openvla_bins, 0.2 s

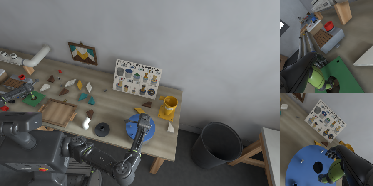R 10 216 1221, -7 58 81, 17 -79 58, 67, tips 15 6 125, 21 88 126, 4 88 125, -12 89 122, -28 91 109. L -974 29 1511, -7 60 79, 92 35 -18, 56, tips 16 -11 124, 21 -82 125, 4 -82 125, -12 -83 121, -27 -85 109. Base. Camera 1314, 7 -60 -80

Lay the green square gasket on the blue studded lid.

128 128 128 128 128 128 179 128 128 128 128 128 128 128 128 128 128 128 128 128 128 128 128 128 128 128 128 128 139 128 126 128 128 132 128 128 130 128 128 132 128 128 132 128 128 128 128
